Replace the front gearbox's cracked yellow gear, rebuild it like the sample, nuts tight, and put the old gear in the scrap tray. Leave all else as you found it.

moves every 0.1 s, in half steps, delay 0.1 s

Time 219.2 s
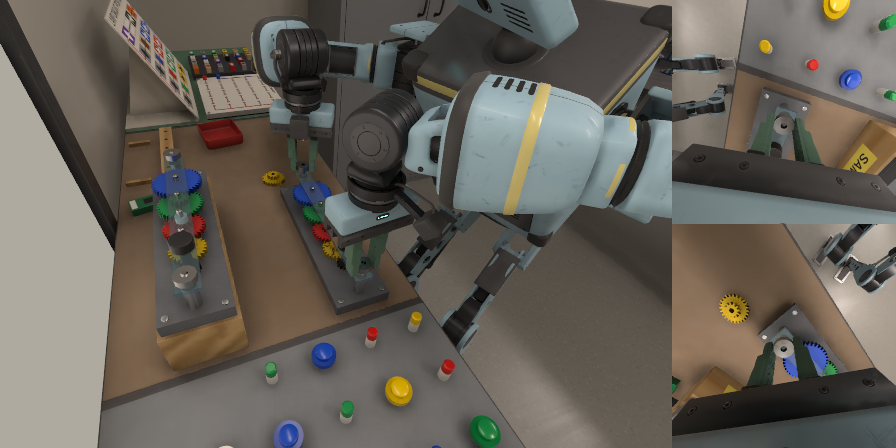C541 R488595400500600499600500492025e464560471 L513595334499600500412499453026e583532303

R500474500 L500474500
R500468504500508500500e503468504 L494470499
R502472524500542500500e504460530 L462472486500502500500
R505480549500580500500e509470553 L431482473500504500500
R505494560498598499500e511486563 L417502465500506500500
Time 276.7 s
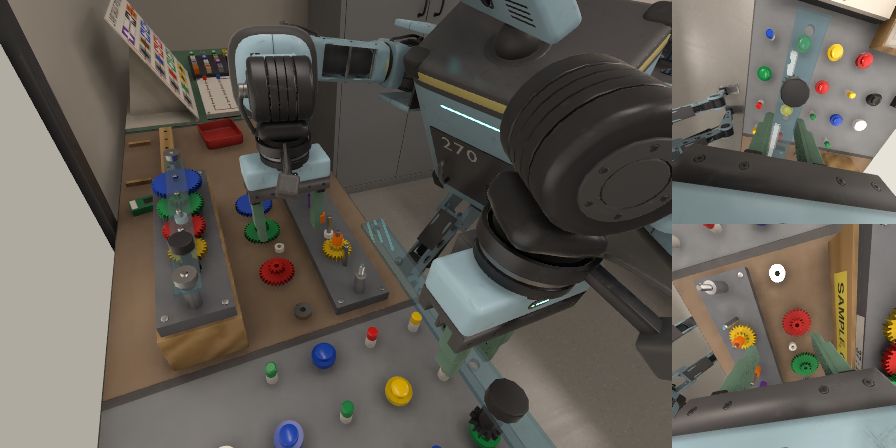C541 R483594348501600500408501462073e476552423 L532573288499600500407499462029e608530293

R487556495
R496532500
hold
hold
hold
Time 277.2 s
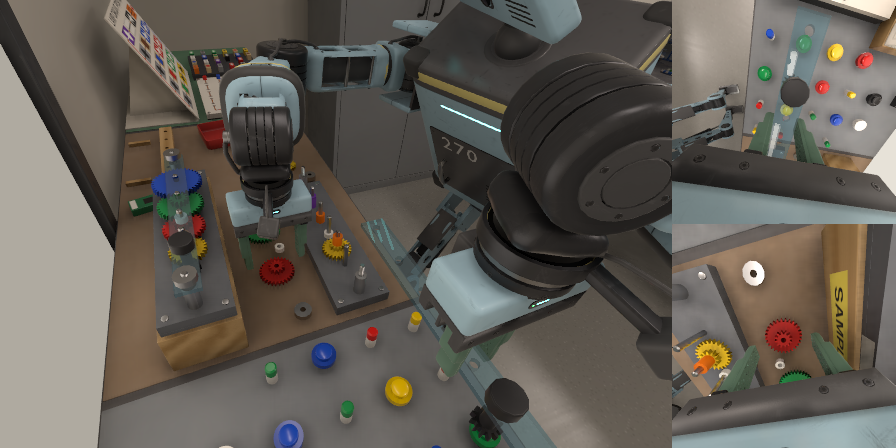C541 R480604346501600500408501462073e476555423 L532573289499600500407499462029e608530293

R500514500
R502526501
R502534501
R500534500
R500526500
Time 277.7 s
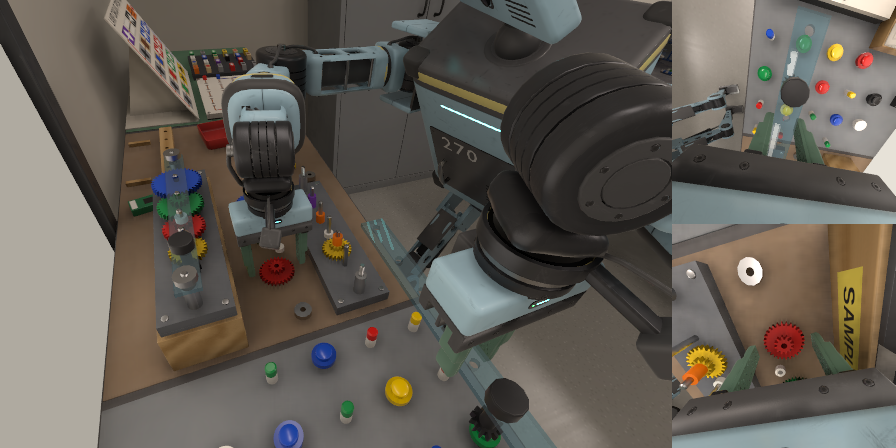C541 R480610346501600500408501462073e475558424 L532573288499600500407499462029e608530293

R500516500
hold
hold
R500498500500500500473
hold
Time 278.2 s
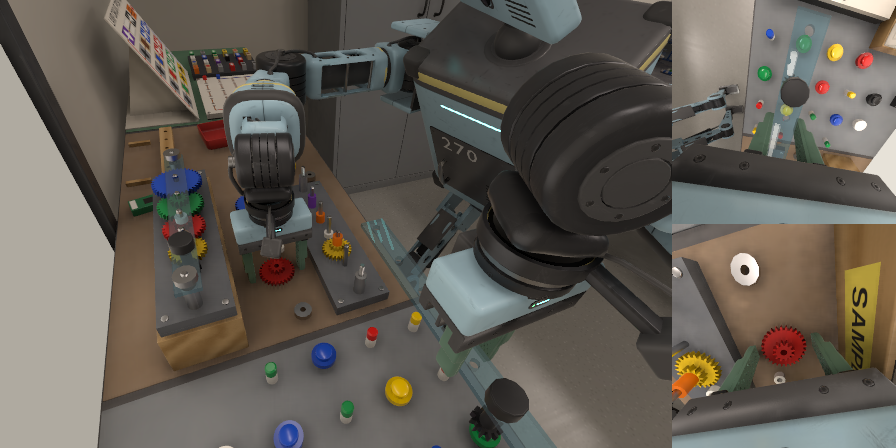C541 R480612346501600500408501462072e475560424 L532573288499600500407499462029e608530293

R500500500
hold
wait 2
R500488500
R500474500
R500452500
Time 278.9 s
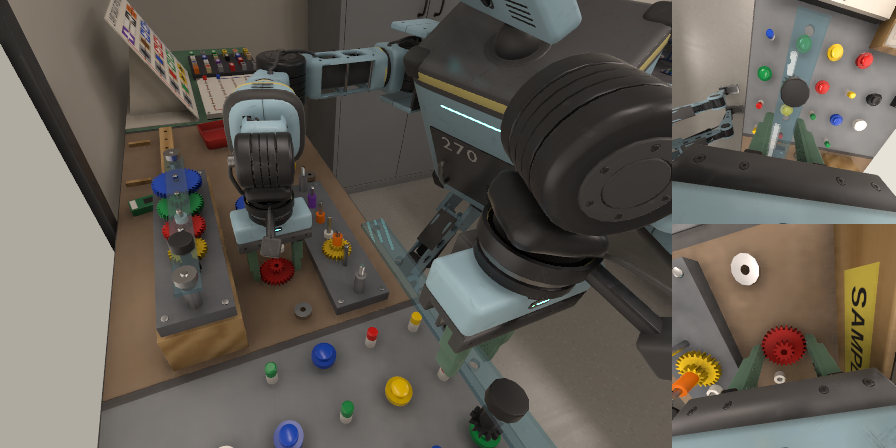C541 R480611347501600500408501462058e475558424 L532573288499600500407499462029e608530293

R502436501e504464497
R508422507500502500500e503452502
R517420514500506500500
R533430527500506500500
R549452543502506501500
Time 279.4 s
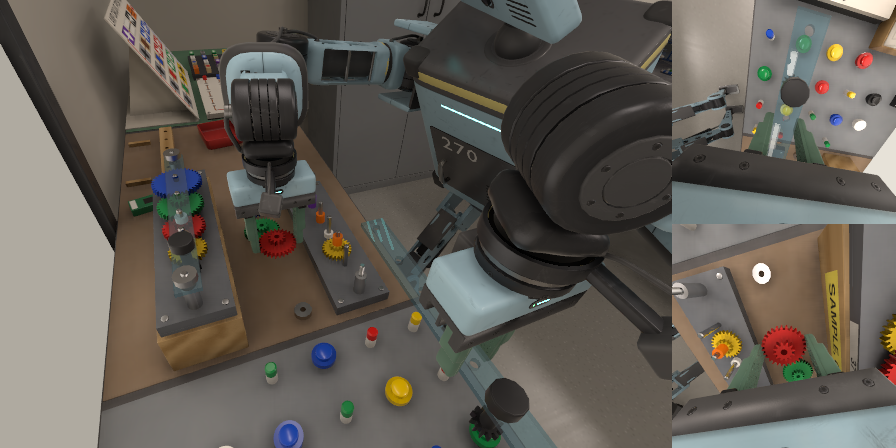C541 R483592349501600499407500464058e475548426 L532573288499600500407499462029e608530293

R559472554500506500500
R564492558501506498500e483492539
R559512554501506498500e485498535
R551524544501506498500
R534530530501506498500
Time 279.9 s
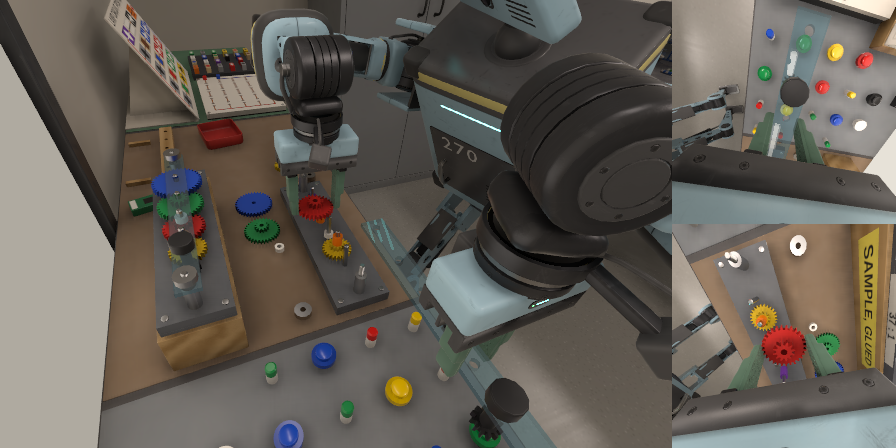C541 R498589363500600499405500469058e471547435 L532573289499600500407499462029e608531293

R517530514501506498500
R506522506
hold
hold
hold
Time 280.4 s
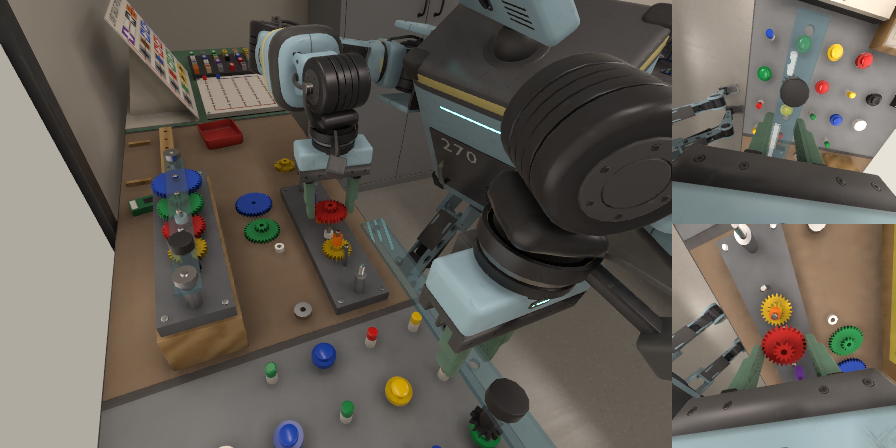C541 R502594366501600500404501472058e471549436 L532573288499600500407499462029e608531293

R498502499
R498504499
R500508500
R500510500
R500512500
R500510500499500502500
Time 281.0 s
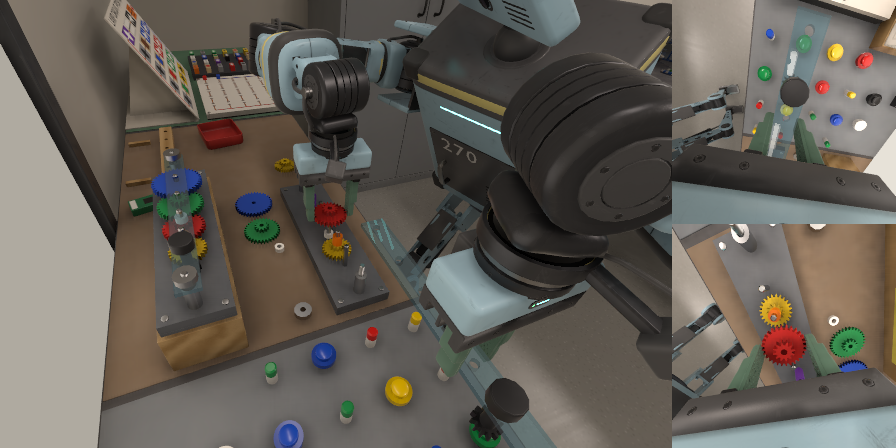C541 R502596366501600500404501472058e470550436 L532573288499600500407499462029e608531293

R500510500
R500510500
R500510500
R500510500
R500512500
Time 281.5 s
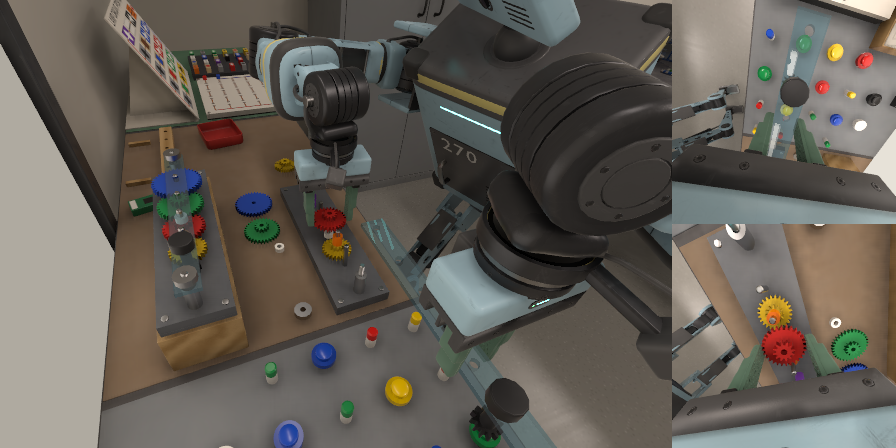C541 R502599366500600500404500472058e470552436 L532573288499600500407499462029e608531293

R500512500
R500512500
R500510500
R500510500
R500510500
